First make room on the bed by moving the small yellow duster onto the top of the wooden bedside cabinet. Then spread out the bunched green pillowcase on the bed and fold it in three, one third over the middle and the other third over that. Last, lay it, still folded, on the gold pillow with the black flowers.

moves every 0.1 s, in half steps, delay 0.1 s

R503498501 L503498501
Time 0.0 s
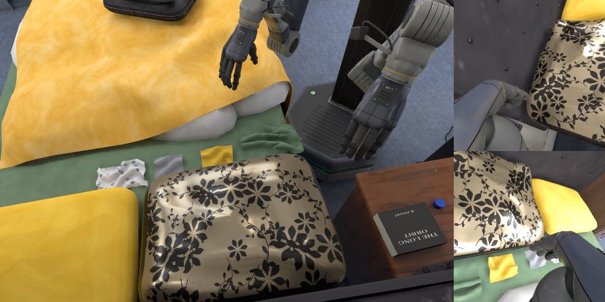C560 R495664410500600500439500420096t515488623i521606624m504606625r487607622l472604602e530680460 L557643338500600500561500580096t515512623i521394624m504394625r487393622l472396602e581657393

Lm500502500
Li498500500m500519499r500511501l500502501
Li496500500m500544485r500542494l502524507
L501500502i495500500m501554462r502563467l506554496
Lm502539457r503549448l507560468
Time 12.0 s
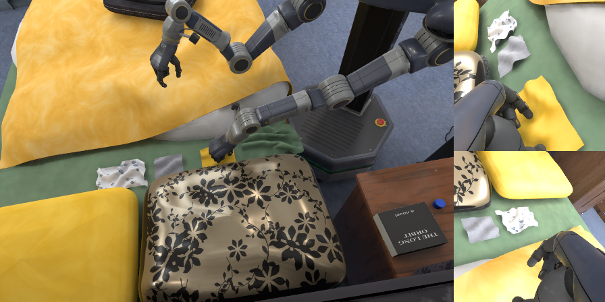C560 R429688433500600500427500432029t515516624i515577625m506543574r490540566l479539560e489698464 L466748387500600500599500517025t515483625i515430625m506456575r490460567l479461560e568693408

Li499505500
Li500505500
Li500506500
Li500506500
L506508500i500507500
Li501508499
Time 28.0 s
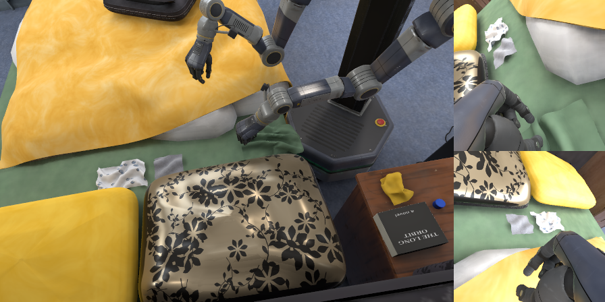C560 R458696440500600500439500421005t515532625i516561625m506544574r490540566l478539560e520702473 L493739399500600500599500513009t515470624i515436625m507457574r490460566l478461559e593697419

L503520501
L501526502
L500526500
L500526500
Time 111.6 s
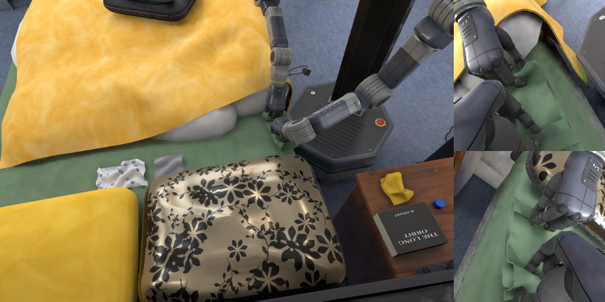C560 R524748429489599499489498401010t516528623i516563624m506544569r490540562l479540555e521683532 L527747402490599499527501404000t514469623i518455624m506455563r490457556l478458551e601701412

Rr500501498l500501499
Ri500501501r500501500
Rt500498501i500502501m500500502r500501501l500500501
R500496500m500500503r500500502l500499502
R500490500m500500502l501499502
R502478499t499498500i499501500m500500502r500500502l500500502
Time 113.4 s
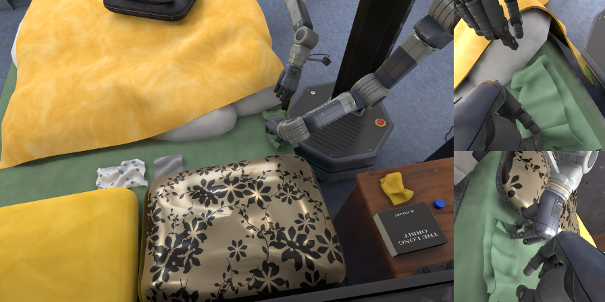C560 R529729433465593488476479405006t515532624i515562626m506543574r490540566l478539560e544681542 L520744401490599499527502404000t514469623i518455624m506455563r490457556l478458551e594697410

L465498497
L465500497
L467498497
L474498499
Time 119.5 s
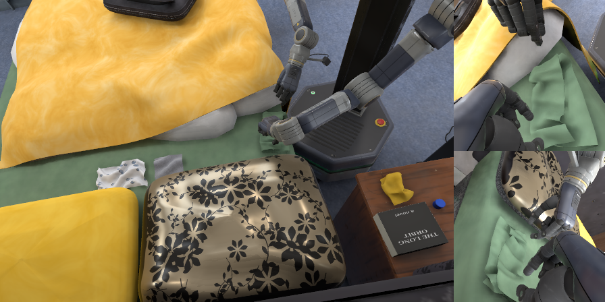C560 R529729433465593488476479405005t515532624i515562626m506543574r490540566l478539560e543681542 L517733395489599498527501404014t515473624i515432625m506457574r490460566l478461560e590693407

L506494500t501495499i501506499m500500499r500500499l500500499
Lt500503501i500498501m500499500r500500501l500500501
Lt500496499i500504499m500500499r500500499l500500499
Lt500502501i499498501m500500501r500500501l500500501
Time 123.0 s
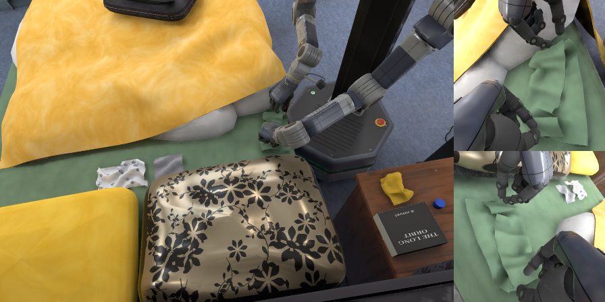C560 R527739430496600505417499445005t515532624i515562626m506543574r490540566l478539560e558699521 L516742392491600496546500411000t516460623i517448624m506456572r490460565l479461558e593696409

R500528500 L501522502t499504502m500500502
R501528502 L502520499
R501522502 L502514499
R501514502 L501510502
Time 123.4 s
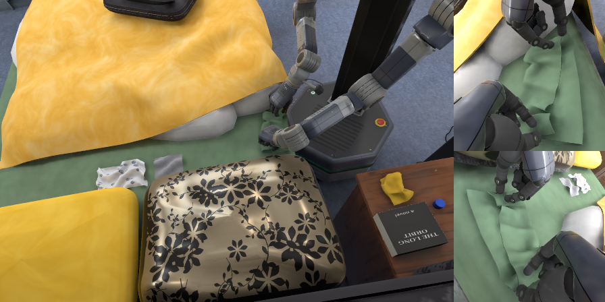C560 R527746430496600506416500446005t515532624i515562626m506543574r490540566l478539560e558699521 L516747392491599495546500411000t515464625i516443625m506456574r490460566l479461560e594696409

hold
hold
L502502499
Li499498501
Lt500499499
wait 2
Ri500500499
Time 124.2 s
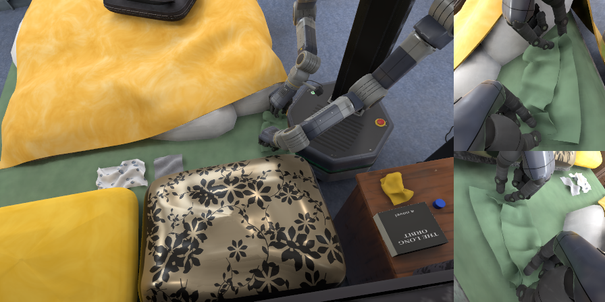C560 R527747430496600506416500446005t515532624i516562625m506543574r490540566l478539560e558699521 L516747392491599495546500411000t515463624i516443625m506456574r490460566l479461560e594696408

Li499498501
R501502502 L504500499
Rt500501500i500499500 L506502498i499497501
R501500504t500506499i500495499m500500498r500500499l501500499 L509504495
R501500508t501510497i501491497m500500497r500500497l501500497 L514504491t500501501i500498500
R501502508i501492498m500500497 L517504488
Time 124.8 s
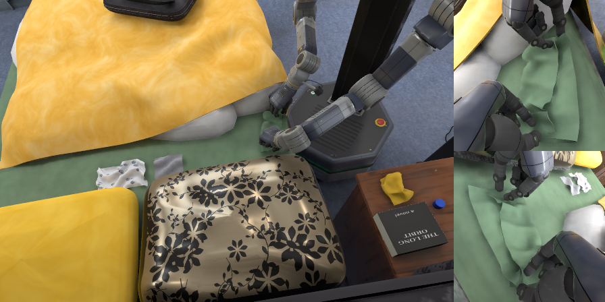C560 R527747431496600506416500446001t515535624i516559624m506544573r490540565l479539559e558699521 L517747391490599495546500411000t515463624i515440627m506456574r490460566l479461560e594696408

R501500508t500503499i500496499m500500497r500500497l501500497 L517504488
R501500508i500499500m500500497r500500497 L519504487i500503499
R501500508t500499501i500501501m500500497l500500498 L519506487i501505499
R500500506t500498501i500502501m500500497r500501498l500500498 L517506488i501505498
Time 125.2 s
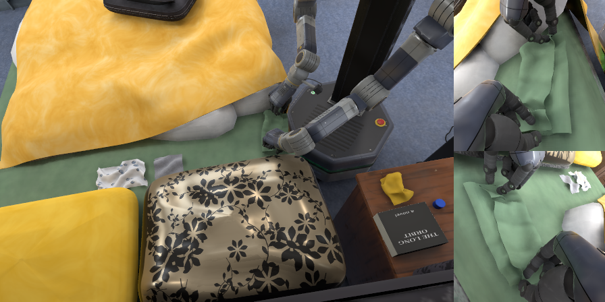C560 R527747433496600506416500446000t515539623i516556624m506544569r491540561l479539555e559697523 L520747389490599495546500411002t515464625i515439626m506456574r490460566l479461560e596698408

R500502506l500501499 L517504488i501505498
R500502506m500500501r499501500l500501500 L517504488i501505498
R502500506t500494501i499506501m500500507r499500506l499501504 L514504491i500504499
R501500504l500499505
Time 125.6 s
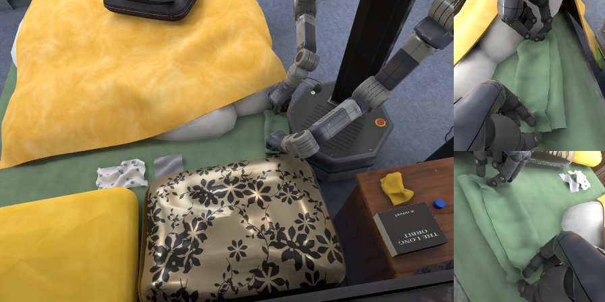C560 R527747434496600506416500446000t515536624i516558624m507543570r490541562l479540556e559697525 L522747387490599495546500411000t515464625i516442625m506456574r490460566l479461560e598698408

Ri498506502 L505502496
hold
Ri499504501 L504504499500500500500i500503500
hold
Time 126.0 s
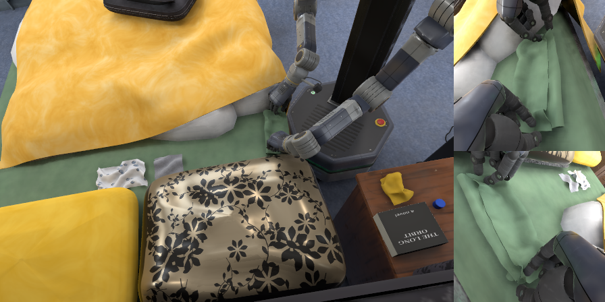C560 R527747434496600506416500446006t515532624i515561626m507544574r490540566l479539559e559696525 L523747386490599495546500411000t515464625i516443625m506456574r490460566l479461560e598698407

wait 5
Li500502499
hold
R500496500 L504498499i500501499
R502488499 L504492499t500501499i500500499
R501476497 L503480501i500499500
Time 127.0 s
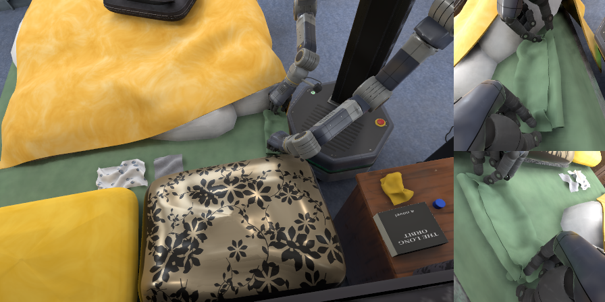C560 R527747435496600506416500446006t515532624i515563626m507544574r490540566l479539559e559697525 L523747386490599495546500411000t515464625i516444625m506456574r490460566l479461560e598699408

R502466495498498501500i500499500 L501470504t500502500i499496501
R502462495499492503500i500498499 L502466506500502500500t500506501i499492501
R504464494499486504500 L503468508499506498500t500503500i499496500
R505468496498478507500i500499500 L503474509501510497500t500509500i499490500
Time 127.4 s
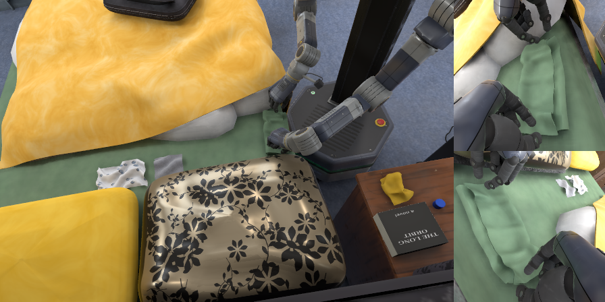C560 R527740433495600505418499442006t515531624i515562625m507544574r490540566l479539559e558697525 L523741387491599495545500411006t515468625i515439625m506456574r490460566l479461560e597698408

R507474495497470510500 L503478509501512497500t500501500i500498500
R506476494495464510500 L506480511501514497500t500508500i500491500
R506476494495464510500 L507482513501514497500t500502500i500498500
R504476494496466512500 L504482511501514497500t500510500i499490500
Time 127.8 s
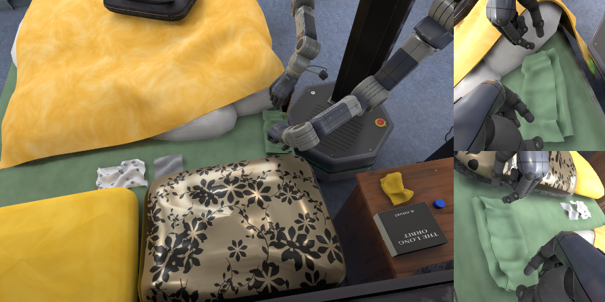C560 R528734432487599500434492425006t515531624i515562626m507544574r490540566l479539559e556692531 L524736390492600497536500407015t515474625i515432625m506456574r490460566l479461560e595697407

R505478496495468510500 L504482511501512497500t501509500i500492500
R505484496496474508500 L505486509499510498500t500507500i500493500
R503488497498482505500 L504492505500508500500t500503500
R502492499499490504500 L501496504
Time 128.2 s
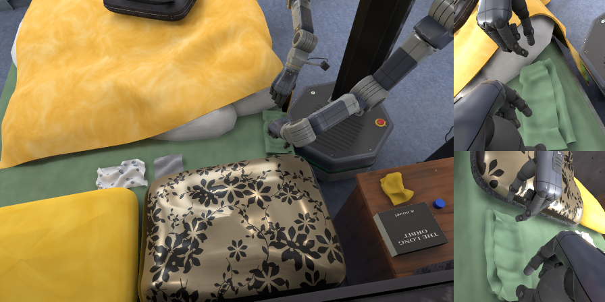C560 R528730431481598494453486413006t515531624i515562626m507544574r490540566l479539559e552689535 L525733392494600497528499404028t515483625i515423625m506456574r490460566l479461560e594696406

hold
R503500501500500500500
L502498499
hold
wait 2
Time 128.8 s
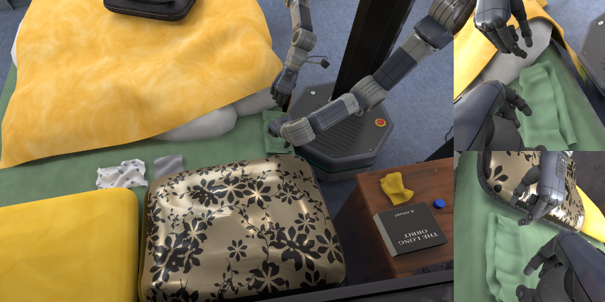C560 R528729431480598494455486412006t515531624i515562626m507544574r490540566l479539559e552688536 L525733392493600498528500404029t515484625i515423625m506456574r490460566l479461560e594696406

R502498499
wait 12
R497506497502496499500t500495500i500505500 L501502502500502500500t500499500i500501500
R493514492503490497500t500496500i500504500e478508493 L501508504500504500500t500498500
R487524488506482494500t500490500i500510500 L499514504501506502500t500494499i500505499m500500499r500500499l500500499
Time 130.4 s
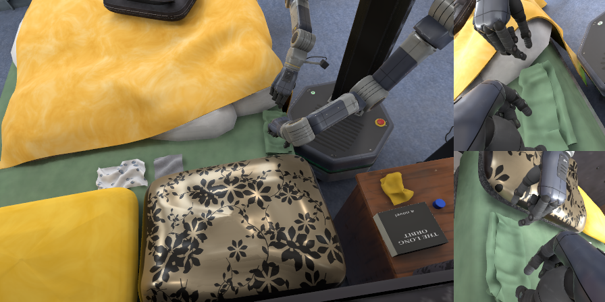C560 R527731430482598494458487410011t515528624i515565626m507544574r490540566l479539559e550689535 L525734392493600498526500403028t515483625i515423625m506456574r490460566l479461560e593696406

R481530483508476493500t500497500i500503500 L498520507501508504500t500498500i500502500m500500499r499500500l501500500
R480534479508474493500t500493500i500507500 L498524507501508504500t500496500i500504500r500500499l500500499
R481536481508476493500 L499526504501508504500t500502500i500499500m500500501r500500501l501500500
R486534486506482494500 L499528503i500499500m500500501
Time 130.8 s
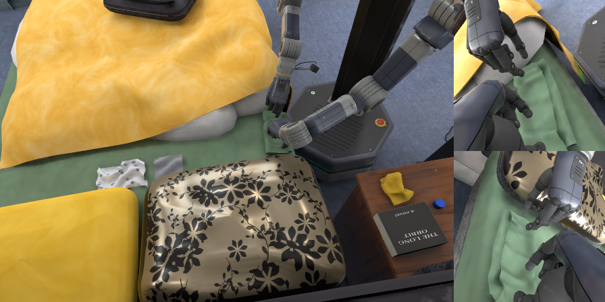C560 R523738426488599498475495403022t515521624i515573626m507544574r490540566l479539559e542693530 L524739393491600500520501402022t515479624i515427625m506456574r490460566l479461559e594696406

R493534492503490497500 L501530502499502503500t500502500l500500501
R497532497502496499500 L503528503
R500528500 L503526501
R503520501 L502520499
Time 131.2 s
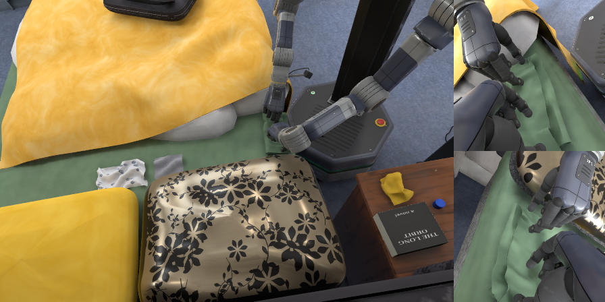C560 R522746425490599500480498402025t515519624i515574626m507544574r490540566l479539559e540694528 L524746394490600499519501402025t515481624i515425625m506456574r490460567l478461560e595696406

R503512501 L502514499
R500506500
hold
hold
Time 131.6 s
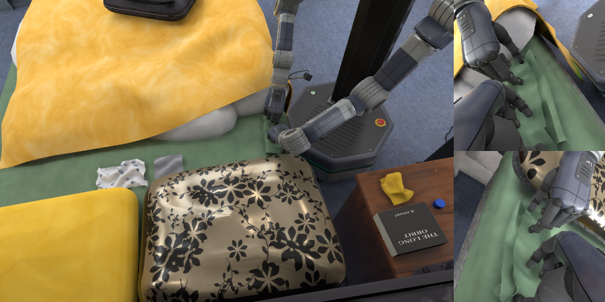C560 R522747424490600500480498402025t515519624i515574626m507544574r490540566l479539559e541694528 L524747394490599499519501402025t515481624i515425625m506456574r490460567l478461560e595696406

hold
L501500502
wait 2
L501502502
R501504496 L500504506
R502504489 L500504513
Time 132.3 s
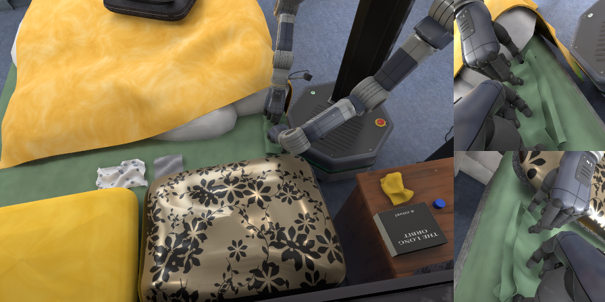C560 R522747424490599500480498402026t515518624i515574626m507544574r490540566l479539559e541695527 L524747394490599499519501402026t515483624i515426625m506456574r490460567l478461560e595696406

R501504485 L502506516
R501504485 L502506516
R500504489t502505500 L503504514502502499500t501496500
Rt503506500 Lt501495500i499498501
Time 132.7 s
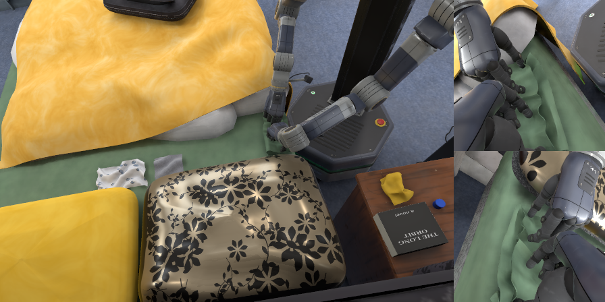C560 R522747421490599500480498402030t513514625i515574626m507544574r490540566l479539559e541697524 L524747397490599499519501402028t514485625i515427625m506456574r490460567l478461560e595697407

Rt503508500 Lt502494500
Rt503509500 Lt502493500i499498501
Rt503510500 Lt503493499i500497500
Rt504511499
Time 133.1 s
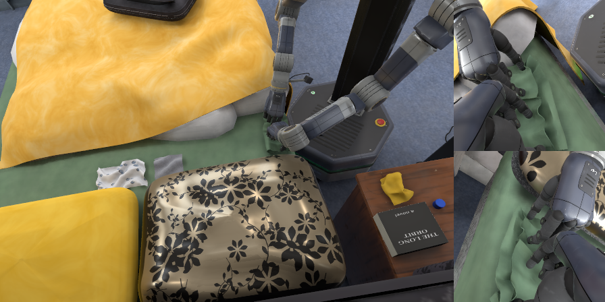C560 R522747421490599501480499402029t514514625i515574626m507544574r490540566l479539559e541697524 L524747397490599499519501402026t514483625i515427626m506456574r490460567l478461560e595697407

Rt503506499i500496499 Lt502494500i500503500
R502504499t502502500i500494500 L501506502t500495500i500505500
Rt501500500 Li500505500
Rt501500500i500496500 Lt500499500i500506500
R502506499i500494500 Li500506500
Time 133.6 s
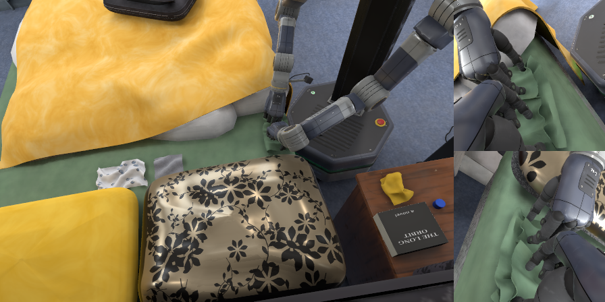C560 R522747421490599500480498402025t514516624i515569626m507544574r490540566l479539559e541697524 L523747397490599499519501402022t515480625i515429626m506456574r490460567l478461560e595697407

Ri500494500 L503508501i500507500
R501506502i500494500 L503508501t500499500i501508500
Ri500494500 Li501505499
Ri500494500 Lt501490499i502512497m500500499r500500499l500500499
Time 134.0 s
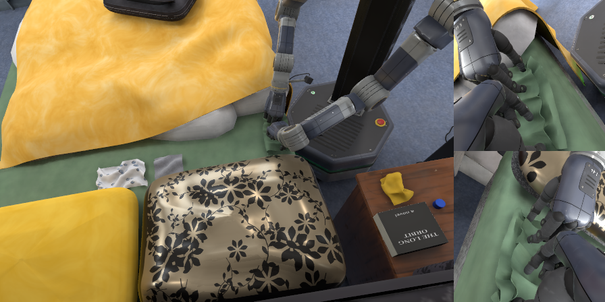C560 R522747421490599500480498402022t514516624i515562626m507544574r490540566l479539559e541697524 L523747397490599499519501402022t515481625i515432627m506456574r490460567l478461560e595697407

Ri501494500 Lt501481496i503520494m500500497r500500497l501500497
Ri501493500 Lt502474494i504523492
Ri501493499 Lm500500497r500500497l501499497
R501508502i501492498 Li502511496m500500497r500500497
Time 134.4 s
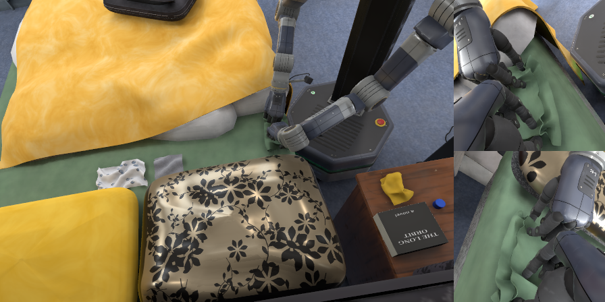C560 R522747421490599500480498402020t514515624i516557627m507544574r490540566l479539559e541697524 L524748397490599499519501402001t514468622i517449622m506456572r490460564l479461558e595697407

Ri501492498 L503506501t502488496m500500497r500500497l500500498
R501506502i501496499 L502508499t502487496i501512495m500500497r500500497l500500498
Ri500497499 Lt502486495i501513494m500500497r500500497l500500498
Rt502510499i501496498 L502506499t502485495i502514494m500500497l500499498
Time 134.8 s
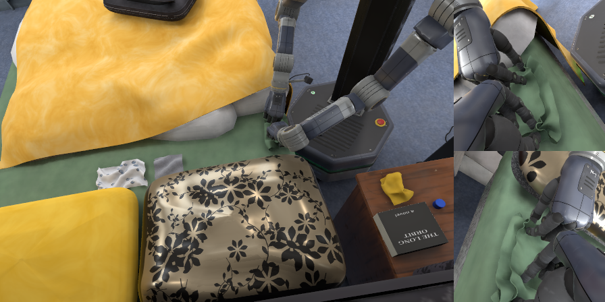C560 R522747421490599500480498402015t514516624i517548625m507544574r490540566l479539559e541697524 L524748397490599499519501402000t514465622i517449622m506456568r490460560l479460554e595697407

Rt502519497i502489495m500500497r500500497l500501498 Lm500500497r500499497l500499498
Rt503526495i503483492l501500497 Lm500500497l500499498
Rm500500497r500500497l501501497 Lt503484495i503514494m500499498l500499498
Rt503518496i502488494m500500497r500500497l501501498 Lm500499498r500499499
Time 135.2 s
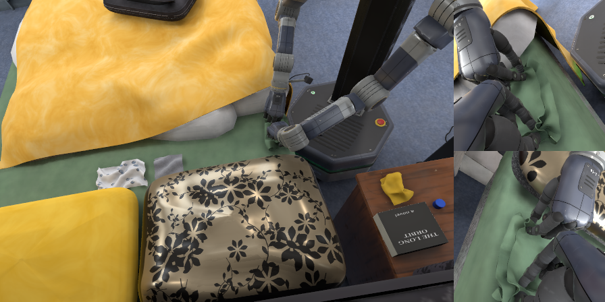C560 R522747421490599500480498402002t514525623i519541622m507544572r490540564l479540557e541697524 L524748398490599499519501402000t514466622i517450623m507456564r490459557l478459552e595697407

Rt503521495i502486493m500500497l500500498 Li503515494
Rt504522494i503486492m500500497r500500497l500500498 Lt503483494r499498499
Rt504523494m500500497l500500498 Li503516493
Rm500500497r500501497l500501498 Lt503482494
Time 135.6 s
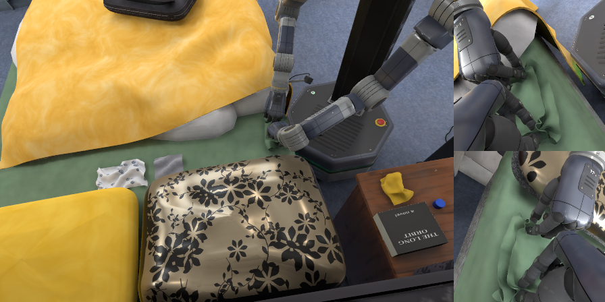C560 R522747421490599500480498402001t513526624i519540622m507544567r490540560l479540554e541697524 L524748398490599500519501402000t514466623i517450623m507455562r490458556l478458551e595697407

Rm500500497l500501498
R500502500m500500497r500501498l500501498 L501504497t503481494i503516493
R500494500m500501498r500501498 L503496497
R500482500 L501482497
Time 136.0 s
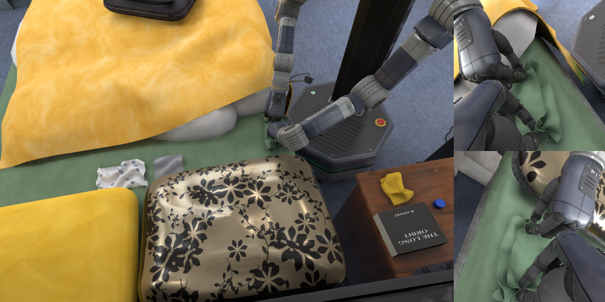C560 R522747421490599500480498402000t513528624i518541622m507544564r490541557l478541552e541697524 L524747398490600500519501402000t514466623i517450624m507455562r490457556l478458551e595697407

R503468501r500501499 L502468499t503480493i503518492
R503458501t504521494r500501499 L501456502
R501456502 L501454502
R501456502 L500454500t503480493i502519491
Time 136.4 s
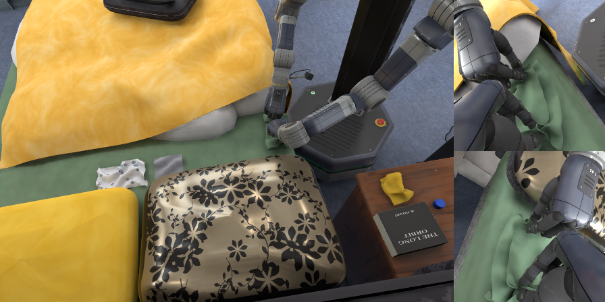C560 R522740421490599500480498402000t513528624i518542622m507545563r490543556l478541551e542697524 L524740397490599499519501402000t514465624i518451625m507455562r490457556l478458551e595697407

R503458501t504521493 L502458499i502519491
R502466499 L502466499t503479493
R502476499 L502476499i502519491
R502486499 L502486499
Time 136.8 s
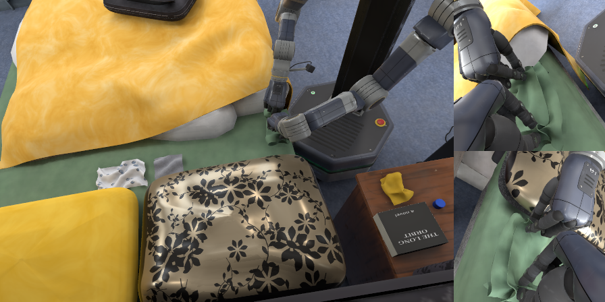C560 R522732421490599500480498402000t513529624i518542622m507545563r490543556l478541551e542698522 L524732397490599499519501402000t514465624i518451625m507455562r490457556l478458551e594696407

Lt504478492i503520491
hold
Li504520490
Lt504475491i504521489
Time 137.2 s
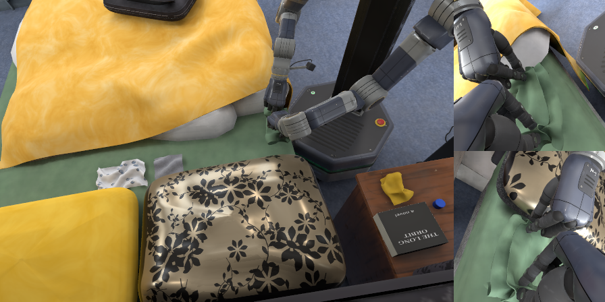C560 R522731421490599500480498402000t513529624i518542622m507545563r490543556l478541551e542698522 L524731397490600499519501402000t513466624i517451625m507455562r490457556l478458551e593696407

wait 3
Li504522489
L501498502
hold
hold
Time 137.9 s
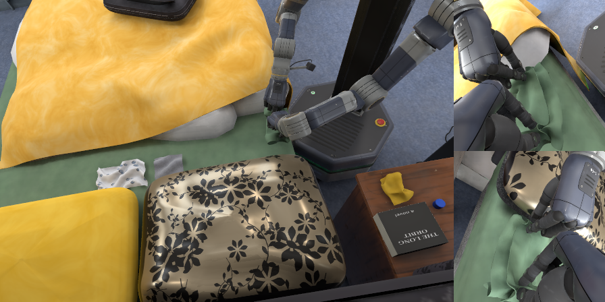C560 R522731421490599500480498402000t513529624i518542622m507545563r490543556l478541551e542698522 L523731397490600499519501402000t513465624i517450625m507455562r490457556l478458551e593696407

hold
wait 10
R502492499498498501500 L504492499500498500500
R501482497499496503500 L503482497
R501470496501496502500e495506485 L504470494499496503500
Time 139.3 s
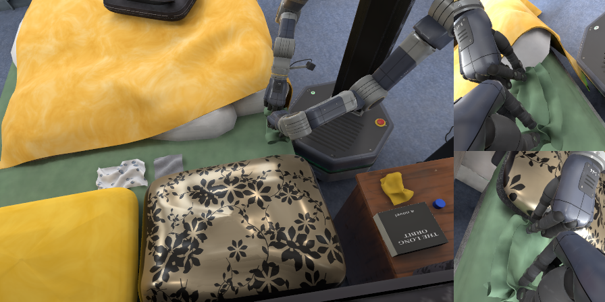C560 R522729421489599499481497402000t513529624i518542622m507545563r490543556l478541551e542699521 L524729397490600499519501402000t513465624i517450625m507455562r490457556l478458551e593696407

R499460492501494502500e496512476 L503460490499494504500
R500450487499492503500e505522460 L504452488499492504500
R497442480499490504500 L506444481499490503500
R496442472499488504500 L505442473501488502500
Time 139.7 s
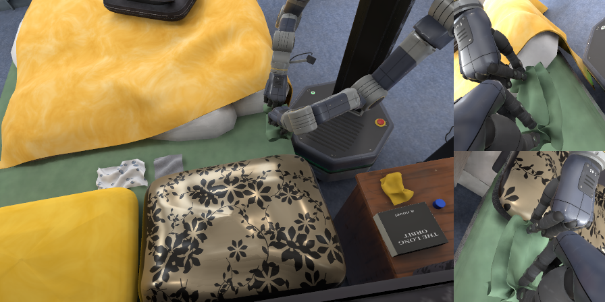C560 R521720419488599498486496401000t513529624i518542622m507545563r490543556l478541551e542701516 L524721395488599498524501403000t513464624i517450625m507455562r490457556l478458551e593695407

R496446463499486504500 L504446465501488504500
R493452456499484504500 L504452456499486504500
R492458448501484502500 L504456450499484503500
R495462443501484502500 L504460446498484501500
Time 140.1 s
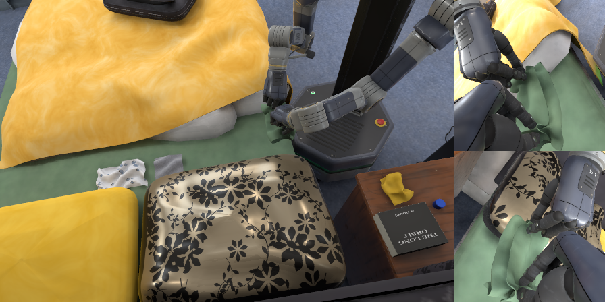C560 R519708408486599496498496400000t513529624i518542622m507545563r490543556l478541551e556709483 L525708385485599496536502407000t513464624i517450625m507455562r490457556l478458551e590692402

R493462439499484503500t504521493 L505464443498484501500
R491462438499482503500 L505464443499482503500
R489464438499482504500 L504466444499482503500
R489466438499482504500 L503470442499482503500e485476476
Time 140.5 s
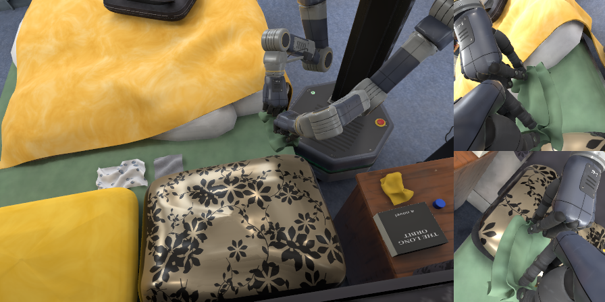C560 R517701394485599494512496401000t513529624i518542622m507545563r490543556l478541551e563703455 L526701372485599494548502412000t512464624i517451625m507455562r490457556l478458551e587688396

R488470436499484503500 L501472442499482503500
R488476434497484503500 L501476442499484503500
R488482434497482503500 L500482441497484503500
R488486434496482506500e487468452 L498488439495482504500
